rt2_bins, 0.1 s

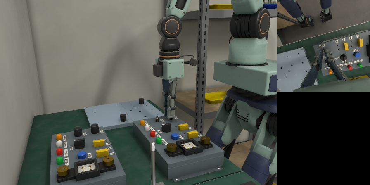R 374 29 62, 0 0 -100, 0 100 0, 13. Base. Camera 713 704 348, -31 -91 -28, -94 33 -3

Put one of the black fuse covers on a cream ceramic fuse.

0 129 127 133 128 128 131 231 128 128 128
